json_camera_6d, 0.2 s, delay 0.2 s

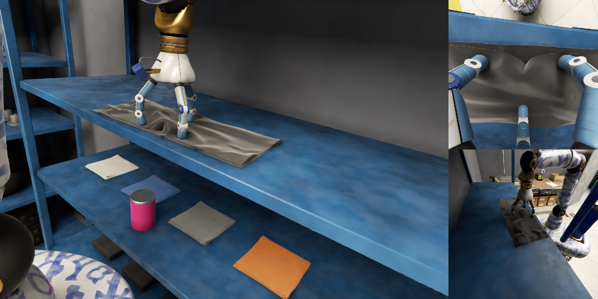R -117 -59 597, -10 91 39, -48 -39 79, 111, tips 0 -64 147, 55 32 146, -55 32 147. Camera 1424, 10 -92 -39
{"arm": {"position": [-0.117, -0.059, 0.597], "rotation": [-0.871, 0.108, -0.479, -0.480, -0.390, 0.786], "gripper": 0.111, "thumb": [0.000, -0.064, 0.147], "index": [0.055, 0.032, 0.146], "middle": [-0.055, 0.032, 0.147]}}

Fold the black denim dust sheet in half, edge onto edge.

{"arm": {"position": [-0.117, -0.058, 0.598], "rotation": [-0.872, 0.108, -0.478, -0.480, -0.390, 0.786], "gripper": 0.126, "thumb": [0.000, -0.075, 0.147], "index": [0.065, 0.038, 0.147], "middle": [-0.055, 0.031, 0.147]}}
